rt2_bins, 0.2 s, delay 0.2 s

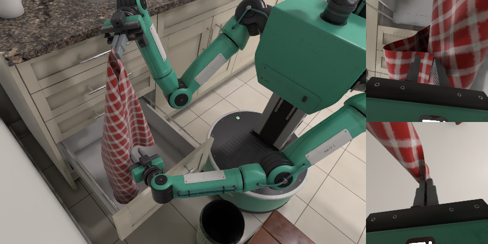R 623 -314 961, 74 66 -13, -59 73 33, 2. L 623 -260 547, -20 -93 -32, 98 -21 1, 26. Camera 911 163 1353, -51 -40 -76, -71 70 11

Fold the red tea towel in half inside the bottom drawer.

0 128 128 128 128 128 128 255 128 127 129 128 128 128 172
